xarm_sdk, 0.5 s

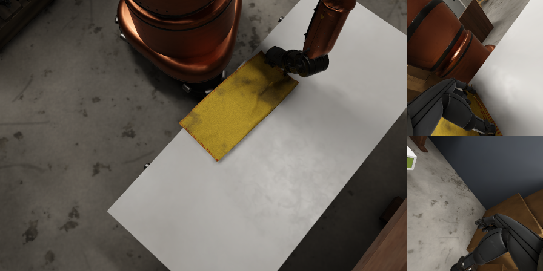R 427 -169 709, -1 1 -100, 100 0 -1, 81, tips 13 -10 103, 18 89 104, 3 90 105, -11 90 102. L 37 448 462, 0 0 -100, 7 100 0, 46, tips 11 1 105, 13 -79 106, 6 -36 62, -9 -34 56. Camera 595 685 1678, -18 -20 -96, -66 75 -3
right.set_servo_cartesian([427.2, -168.9, 709.1, -179.7, -0.3, 90.0])
right.set_gripper_position(850)
right.move_thumb(12.6, -10.3, 103.3)
right.move_index(17.7, 89.0, 104.3)
right.move_middle(3.3, 89.6, 105.3)
right.move_ring(-10.5, 89.9, 102.2)
left.set_servo_cartesian([36.7, 447.8, 462.1, 179.8, -0.1, 175.7])
left.set_gripper_position(487)
left.move_thumb(11.1, 1.3, 104.9)
left.move_index(12.8, -78.5, 105.8)
left.move_middle(5.6, -36.4, 62.0)
left.move_ring(-8.7, -33.6, 55.9)

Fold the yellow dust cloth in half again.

right.set_servo_cartesian([427.3, -168.4, 709.1, -179.7, -0.2, 90.0])
left.set_servo_cartesian([35.1, 455.0, 463.8, 179.8, -0.2, 175.2])
left.set_gripper_position(509)
left.move_thumb(12.4, 4.4, 104.4)
left.move_index(13.3, -76.6, 106.2)
left.move_middle(5.6, -36.8, 61.9)
left.move_ring(-8.7, -33.8, 55.3)
